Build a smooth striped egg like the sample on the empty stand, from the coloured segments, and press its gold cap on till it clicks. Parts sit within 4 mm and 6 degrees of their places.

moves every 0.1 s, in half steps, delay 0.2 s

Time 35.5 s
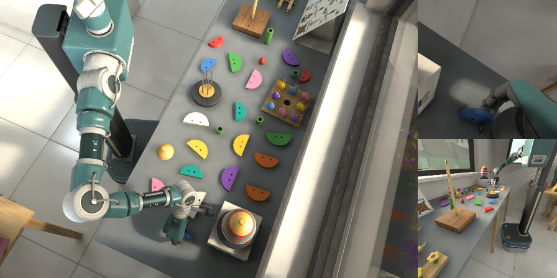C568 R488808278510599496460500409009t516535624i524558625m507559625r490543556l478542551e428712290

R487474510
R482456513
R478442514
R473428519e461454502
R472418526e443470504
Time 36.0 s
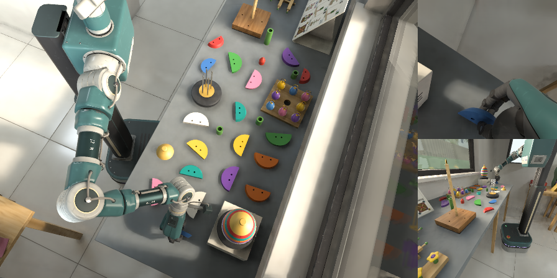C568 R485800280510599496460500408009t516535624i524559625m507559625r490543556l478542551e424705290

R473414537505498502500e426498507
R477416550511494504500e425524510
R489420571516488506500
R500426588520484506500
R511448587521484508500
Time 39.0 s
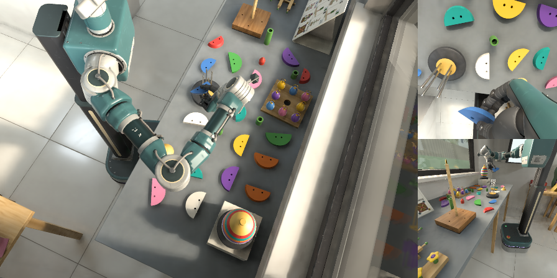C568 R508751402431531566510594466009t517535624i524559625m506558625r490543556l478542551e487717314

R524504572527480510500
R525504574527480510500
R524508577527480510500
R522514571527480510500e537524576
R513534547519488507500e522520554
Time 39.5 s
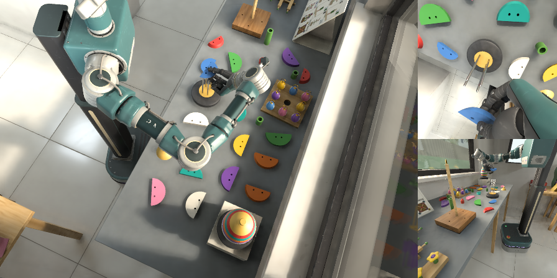C568 R514751420418510557505599491009t516535624i524559625m506558625r490543556l478542551e497724329

R505550522508496503500
R498548505
R497534503
R497518503499500498500
hold
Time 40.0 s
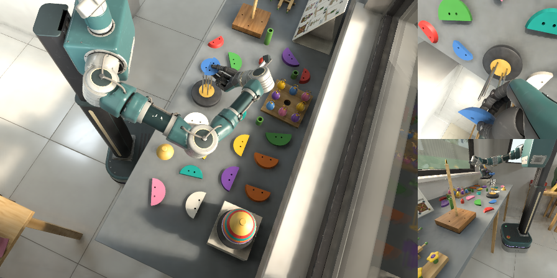C568 R517762428414499550501600502009t516535624i524559625m506558625r490543556l478542551e502732341

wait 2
R498500501
R498504501501498497500
R496506502
R496506502501496497500
R496508502
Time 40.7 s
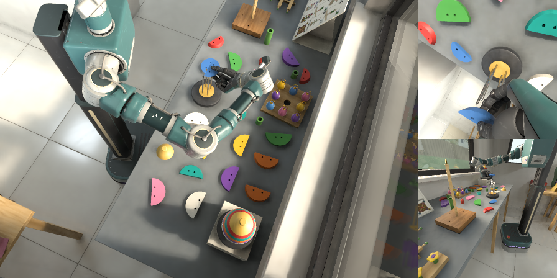C568 R517763428413501550502600502009t516535624i524559625m506558625r490543556l478542551e502732341

R497508503
R496508502
R498508501
R498510501
R499510503
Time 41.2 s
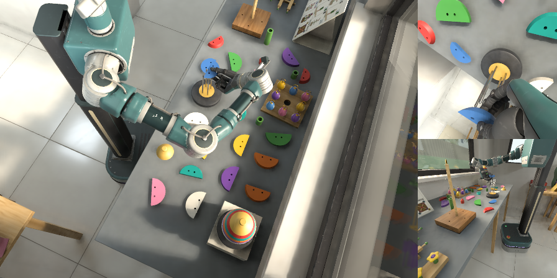C568 R516765428412501548503600503009t516535624i524559625m506558625r490543556l478542551e502733342

R497508503
R497506503
R496506502
R498506501
hold
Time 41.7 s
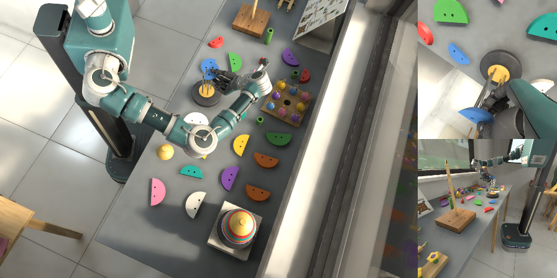C568 R516768428412501548503600503009t516535624i524559625m506558625r490543556l478542551e502734342

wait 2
R497500503
hold
R496502502
R496504502
hold
R496502502
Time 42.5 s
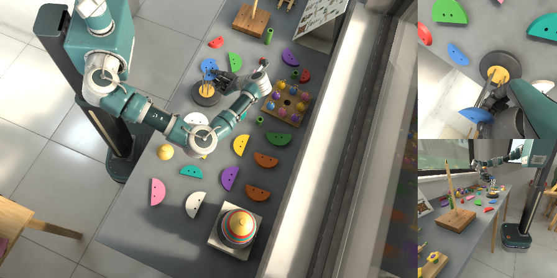C568 R516769428412501548503600503009t516535624i524559625m506558625r490543556l478542551e502735342

R496504502
R499504503t500515495m499492496
R499502503
R497502503
R496504502
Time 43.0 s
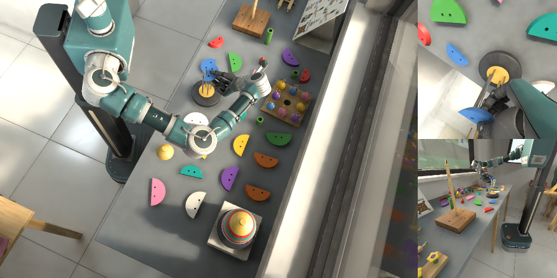C568 R516770428412501548503600503009t516535624i523559625m506558625r490543556l478542551e501735342

R498504501
hold
R499502503
R499502503
R497504503
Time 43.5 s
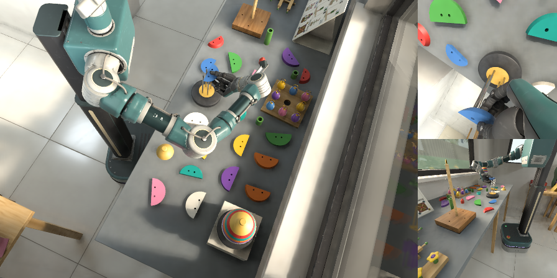C568 R516771428412501548503600503009t516535624i523559625m506558625r490543556l478542551e501736342

R496504502
R498504501
R498506501499500498500
R499506503
R499506503
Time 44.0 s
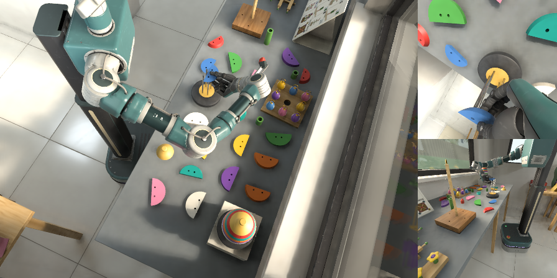C568 R516772428412501548503600503009t516535624i523559625m506558625r490543556l478542551e501736343

R496508502
R496508502
R499508503
R497506503
R496502502
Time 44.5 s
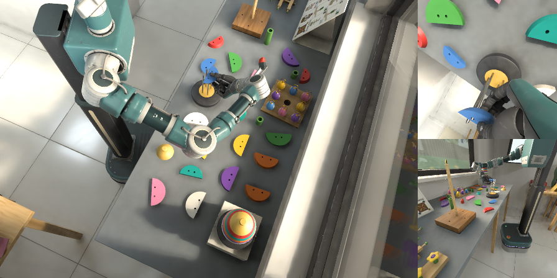C568 R516774428412502548504600503009t516535624i523559625m506558625r490543556l478542551e501737343

hold
hold
hold
R499500503t500508498i500496499m500496499
R499502503t501500500i500499500m500499500
Rt500499500i500501500m500501500
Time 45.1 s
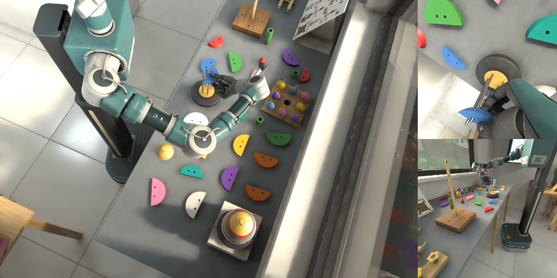C568 R516775428412502548504600503009t516534624i523559625m506558625r490543556l478542551e501737343

R497504503t500499500i500502500m500502500
R497504503t500499500i500503500
R498506501t500498500m500502500
R498510501
R498512501
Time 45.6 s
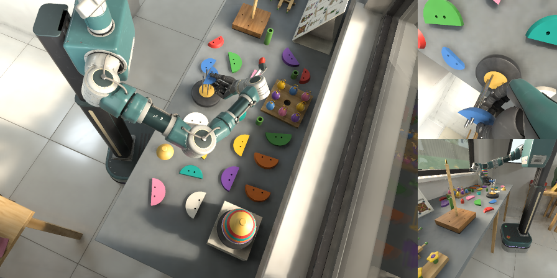C568 R516776428412502548504600503014t516532625i524561625m506561626r490543556l478542551e501738344

R499510503
R499510503
R496510502
R496510502
R498510501
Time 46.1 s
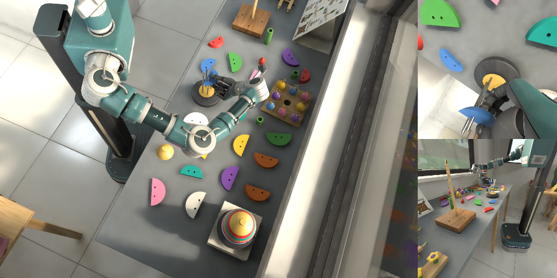C568 R516779428412502548504600503017t516530625i524563625m506562626r490543556l478542551e501739344

R498510501
R496512502
R497512503
R499512503e502498505
R498510501
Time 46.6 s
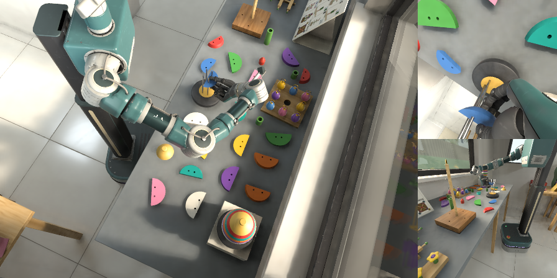C568 R516782428412502548504600503017t516530625i524563625m506562626r490543556l478542551e500741345

R498510501
R497512503
R497510503
R499510503
R499512503
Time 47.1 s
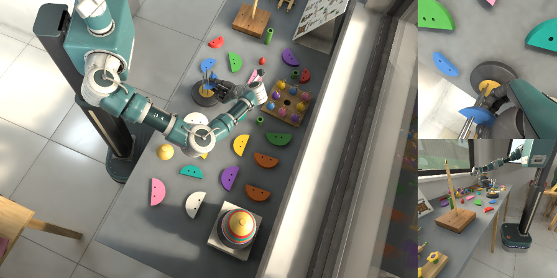C568 R516785428412502548504600503017t516530625i524563625m506562626r490543556l478542551e500741346

R498512501
R496510502
R496510502
R498510501
R499510503
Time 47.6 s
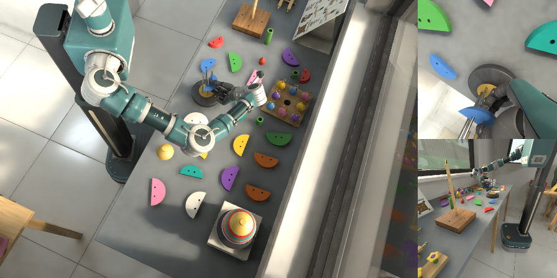C568 R516788428412502548504600503017t516530625i524563625m506562626r490543556l478542551e500742346

R499510503
R498510501
R498510501
R498512501
R498512501
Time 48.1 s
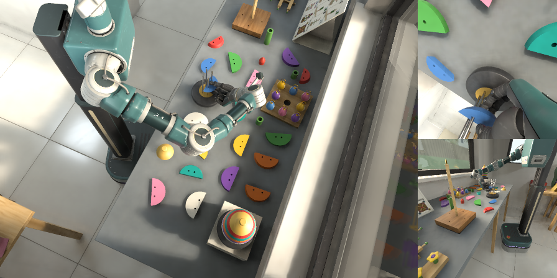C568 R516791428412502548504600503017t516530625i524562625m506562626r490544556l478542551e500744347

R498510501
R499510503
R497510503
R497510503
R496512502
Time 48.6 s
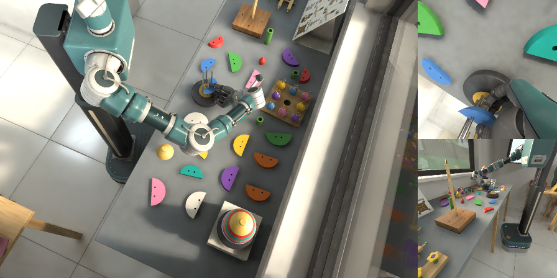C568 R516794428412502548504600503017t516530625i524562625m506562626r490543556l478542551e499745348

R498498501
R496496502m500505501
Rm500505500
Rm500502500
hold
